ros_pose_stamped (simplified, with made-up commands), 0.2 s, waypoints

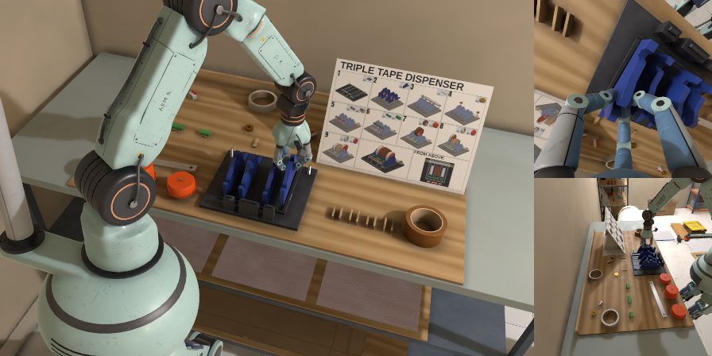R 374 -236 116, 0 0 -100, -4 100 0, 5, tips 0 -16 146, 6 6 143, -6 6 143. Base. Camera -612 -478 1035, 69 21 -69, 32 -95 3
pose: {position: {x: 0.3738, y: -0.2355, z: 0.1158}, orientation: {x: -0.021, y: 1.000, z: -0.001, w: 0.001}}
gripper: {position: 0.0053}
thumb: {thumb_x: 0.0000, thumb_y: -0.0159, thumb_z: 0.1455}
index: {index_x: 0.0056, index_y: 0.0057, index_z: 0.1432}
middle: {middle_x: -0.0056, middle_y: 0.0057, middle_z: 0.1432}
base: {forward: 0.0000, left: 0.0000, turn_left: 0.000}

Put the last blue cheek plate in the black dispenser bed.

pose: {position: {x: 0.3743, y: -0.2331, z: 0.1031}, orientation: {x: -0.021, y: 1.000, z: 0.001, w: 0.002}}
gripper: {position: 0.0155}
thumb: {thumb_x: 0.0000, thumb_y: 0.0124, thumb_z: 0.1265}
index: {index_x: -0.0084, index_y: -0.0153, index_z: 0.1282}
middle: {middle_x: 0.0084, middle_y: -0.0152, middle_z: 0.1282}
base: {forward: 0.0000, left: -0.0001, turn_left: 0.000}
